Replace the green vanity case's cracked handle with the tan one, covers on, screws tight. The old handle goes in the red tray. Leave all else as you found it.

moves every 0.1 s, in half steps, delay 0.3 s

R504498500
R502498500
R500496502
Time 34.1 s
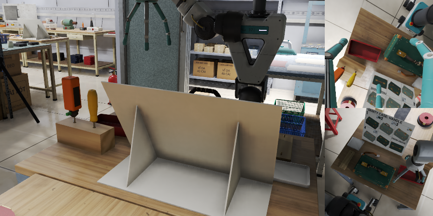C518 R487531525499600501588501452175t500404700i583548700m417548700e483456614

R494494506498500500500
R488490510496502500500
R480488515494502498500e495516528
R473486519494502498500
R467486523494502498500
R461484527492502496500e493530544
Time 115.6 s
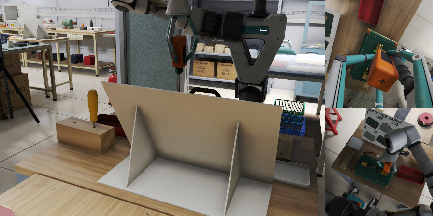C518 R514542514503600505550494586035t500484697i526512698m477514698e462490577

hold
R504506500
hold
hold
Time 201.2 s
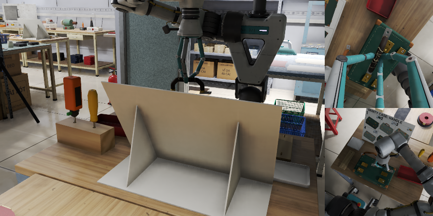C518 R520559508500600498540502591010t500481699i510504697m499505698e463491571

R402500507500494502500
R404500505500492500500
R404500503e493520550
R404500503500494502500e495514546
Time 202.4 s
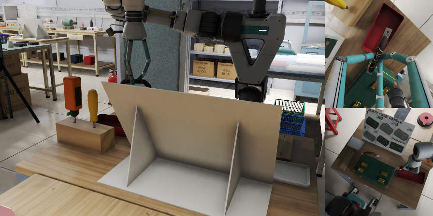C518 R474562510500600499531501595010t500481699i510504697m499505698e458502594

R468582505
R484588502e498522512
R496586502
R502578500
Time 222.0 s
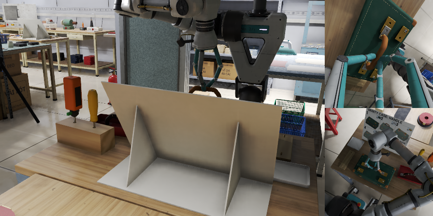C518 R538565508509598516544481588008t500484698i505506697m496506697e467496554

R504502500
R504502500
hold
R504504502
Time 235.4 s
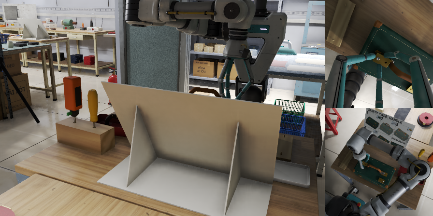C518 R557573495498600500410498543027t500483698i518511699m482511699e481503530

R504502502500500502500
R504502502
hold
hold
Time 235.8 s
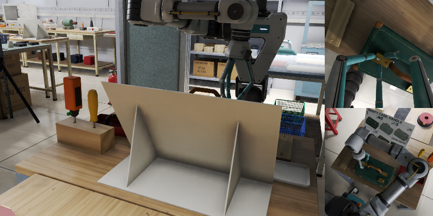C518 R558574494497600501410497542027t500483698i518511699m482512699e482503529

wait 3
R502500502
R502502502
hold
R502502500
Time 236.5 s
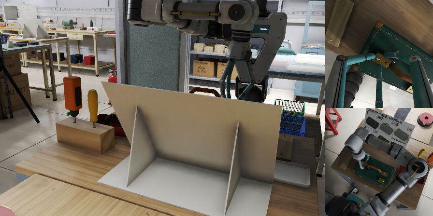C518 R558574495496600500410496543027t500483699i518511699m482512699e482503529

R502502500
R502502500
R504502500
R504502500
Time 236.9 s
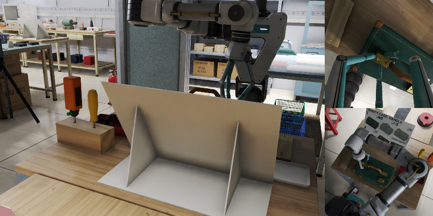C518 R558575495496600501410496543027t500483699i518511699m482512699e482503529

R504502500t500504499
R502502500
R502502500
R502502500
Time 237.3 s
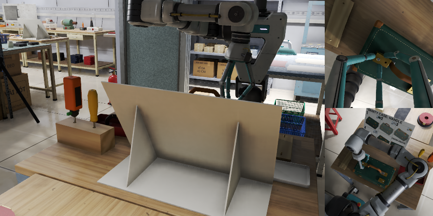C518 R558576495496600501410496543027t500483699i518511699m482512699e482504529

R502502500
R502504500
R502506500
R502498500
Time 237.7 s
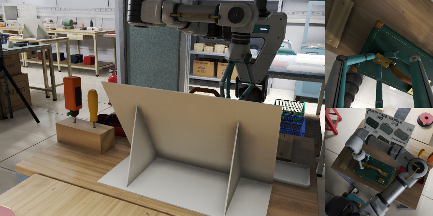C518 R558576494496600501410496543027t500483699i518511699m482512699e482504529

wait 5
Rt500503499i488496496m511498497
Rt500501500i498499500m502500500
Rt500499500i501500500m499500500
Rt500498500i501501500m499501500
Rt500498500i501501500m499501500
Rt500497500i502501500m498502500
Rt500492500i505503500m495504500
Rm495503500
Rt500494501m497501500
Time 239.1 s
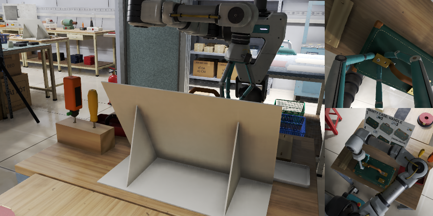C518 R558576494496600501410496543032t500480699i520512699m479513699e482504529

Ri502500500
hold
hold
R504496502
R504494502
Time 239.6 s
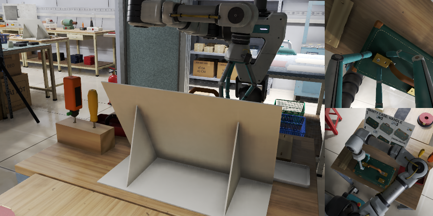C518 R558576494496600501410496543045t500471700i525514699m474515699e482504529

R504490502
R502486500
R502482500
R502476498
R504470500
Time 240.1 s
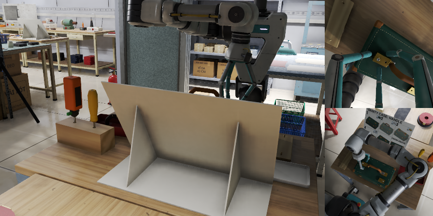C518 R558576495496600501410496543045t500471700i525514699m474515699e482504529

R504464500
R504460502
R504456502500502500500
R502458504500510498500
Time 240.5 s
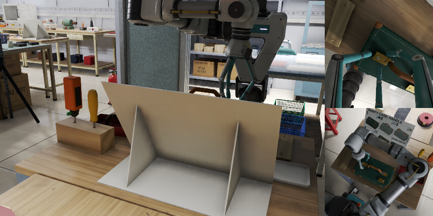C518 R558571494496600500410497543045t500471700i525514699m475515699e482502529

R500462506500520498500
R496468506498534496500
R496474508498542496500
R496478510498548496500
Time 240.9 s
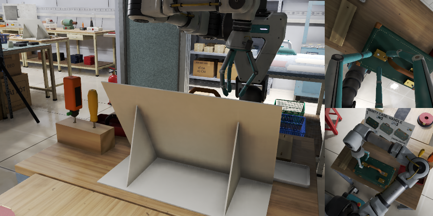C518 R558566495497600501411497545045t500471700i525514699m474515699e482499529

R496480512498552496500
R492482514498552496500
R490484516498554496500e477488533
R483488518498554498500e475486537
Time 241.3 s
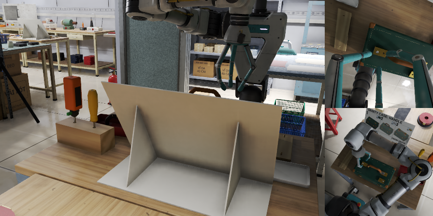C518 R557562496499600500423499564045t500471700i525514699m474515699e481497532

R477494519498554500500
R475498523500552500500
R473500523500552500500
R475500523500552500500
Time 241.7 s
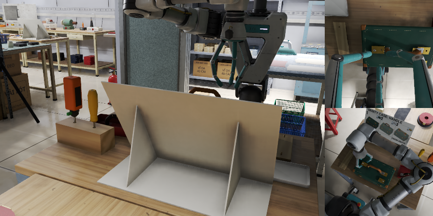C518 R555560499501600499444502583045t500471700i525514699m474515699e478495536

R475500525500554500500
R475498525500554500500
R475498525500554500500
R473498525500552500500
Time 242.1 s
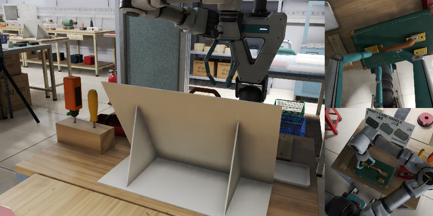C518 R550560503501600498474502596045t500471700i525514699m474515699e474494543

R473498525502552500500
R473498525502552502500e479492543
R475498525502554502500
R477498523500554502500
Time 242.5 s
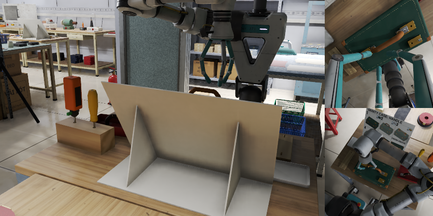C518 R546560508500600498503502600045t500471700i525514699m474515699e470494550

R477498523500554500500
R475500523500552500500
R475500523500552500500
R475500523500552500500
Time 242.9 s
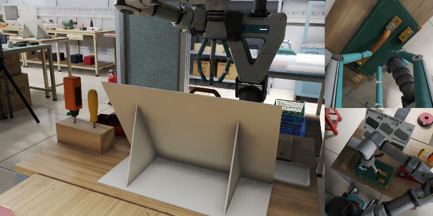C518 R543560512499600498531502595045t500471700i525514699m474515699e468492556

R475500525500554500500
R473500525500554500500
R473498525500554500500
R475498525502552500500e485502550
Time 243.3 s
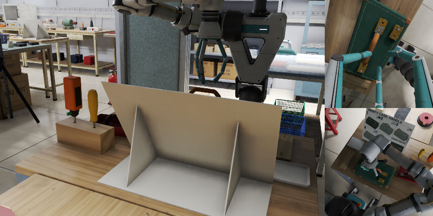C518 R539560515499600498554502584045t500471700i525514699m474515699e466493560

R475498525502552500500e486498552
R475498523502552502500e485500550
R475498523500554502500
R473498523500554502500
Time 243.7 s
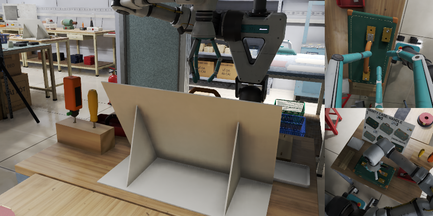C518 R535561519499600499576501565045t500471700i525514699m474515699e463493568

R473500525500554500500
R473500525500554500500
R475500525500552500500
R477504523500552500500
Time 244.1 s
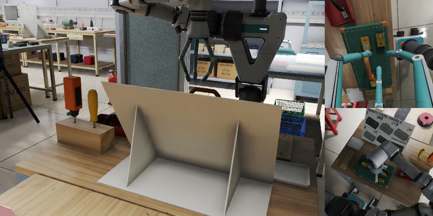C518 R531561522498600499591502540045t500471700i525514699m474515699e462493574

R481508519500552500500
R488516516500554500500
R492522512502554502500e495506524
R496526508502554502500
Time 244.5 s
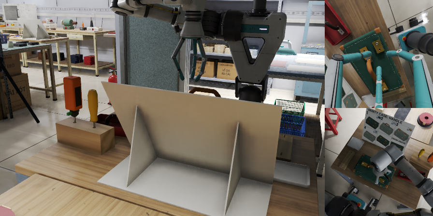C518 R527561525499600500599501513045t500471700i525514699m474515699e460495582

R496526508500552500500
R496526506500550500500
R494526508500546500500
R496528506500538500500
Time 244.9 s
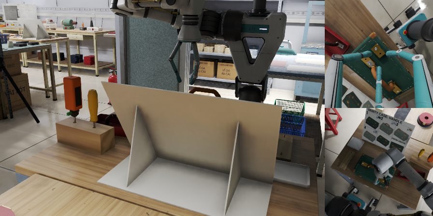C518 R526565527498600501599502483045t500471700i525514699m474515699e459496585

R498532502500528500500
R498534502500518500500
R500534500
R502532500
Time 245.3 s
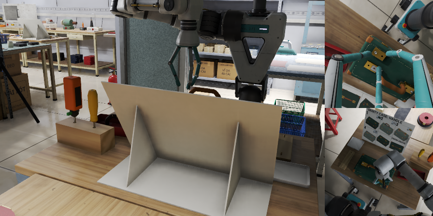C518 R525570527499600501591502459045t500471700i525514699m474515699e459498587

R504528502
R502522500
R502518500
R502512500
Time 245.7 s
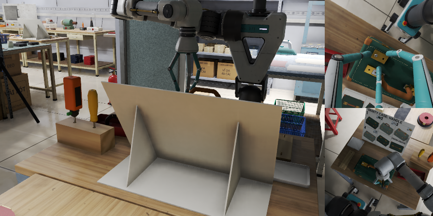C518 R524576527499600501589502455045t500471700i525514699m474515699e458500587

R504508500
hold
hold
hold
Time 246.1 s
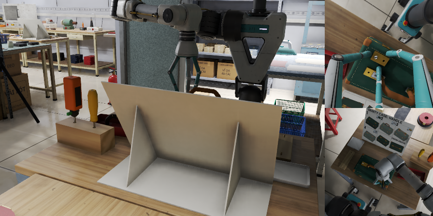C518 R524578527499600501589501455045t500471700i525514699m474515699e458501587

R502498500
R500498500m501499500
hold
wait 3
Rt500506500i496498500m504497500
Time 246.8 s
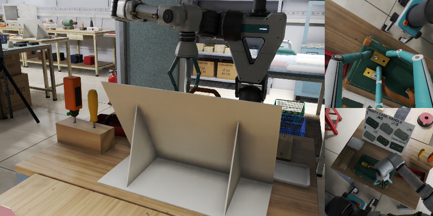C518 R524579527499600501589501455045t500471700i525514699m475515699e458502587

hold
Rt500506500
Rt500501499i496498500m504498500
Ri496498500m504498500
Ri496498500m504498500
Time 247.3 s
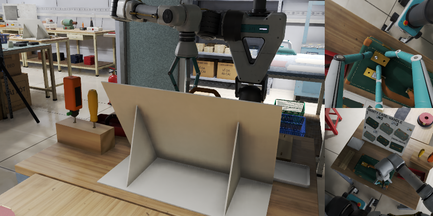C518 R524579527499600501589502455037t500475700i522513699m479512699e458502587

Ri501501500m504498500
Rt500499501i499500500m501500500
Rt500504499i493496498m507496498
Rt500509498i487492496m512493496
Rt500506498i490495497m509495497
Rt500506499i489495497m510495497
Rt500507498m511495496
Ri488495496
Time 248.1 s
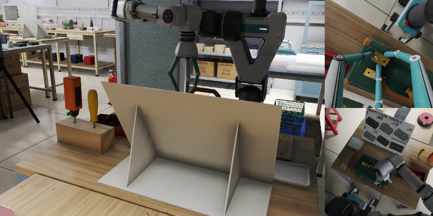C518 R524579527499600501589501455030t500478699i519510699m483509699e458502587

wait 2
R504494502
R504490500
R504482500
R502476500e502490512
R500474498
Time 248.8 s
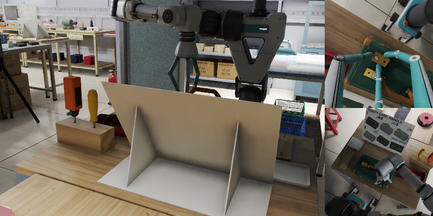C518 R524578527499600501589501455030t500478699i519511699m483509699e458502587

R498472494
R496480488t500507498i487493496m513495496
R491486480t500508498i485492495m515494495
R489492476t500510497i484492494m516493494
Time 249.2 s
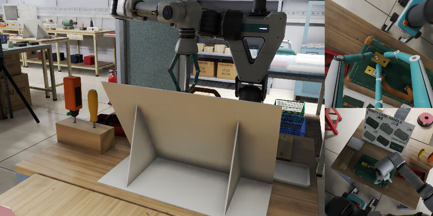C518 R524575527499600501589501455030t500478699i519511699m483509699e458500587

R487494472
R487496472500498502500
R487496470t500509498
R487498470
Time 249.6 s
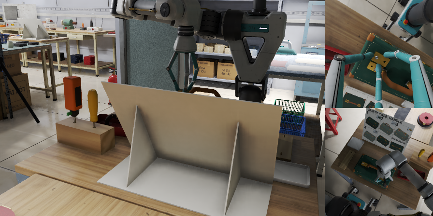C518 R522573523499600501589501455029t500479698i519510699m483509699e458499586

R489498472
R491500472
R495500474
R497500478
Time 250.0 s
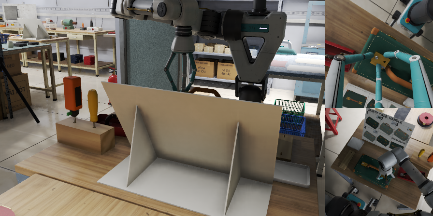C518 R519573518498600501590502456029t500478698i519510699m483509699e459499583

R500500484
R500500492498500500500
hold
Ri483493495m516494495
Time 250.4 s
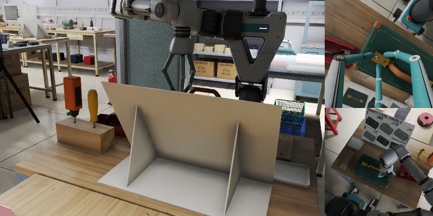C518 R518574515498600501590502456029t500478698i519510699m483509699e459499581

hold
hold
R506496500
R506498500502498500500
